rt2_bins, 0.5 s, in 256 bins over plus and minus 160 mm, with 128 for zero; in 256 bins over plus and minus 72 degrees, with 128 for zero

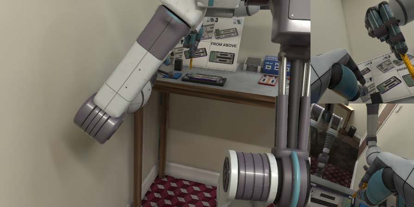R 589 258 942, -11 2 -99, -93 35 11, 0, tips 21 46 153, 25 69 155, 9 56 79. L 672 355 903, 88 -31 -36, -41 -10 -91, 0, tips 22 -45 154, 25 -71 155, 9 -55 93. Base. Camera -818 214 1254, 92 13 -37, 15 -99 3

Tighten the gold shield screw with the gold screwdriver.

0 128 129 127 129 127 211 255 128 128 128 128 128 128 128 128 128 128 128 128 128 128 128 254 128 128 128 128 128 128 128 128 128 128 128 128
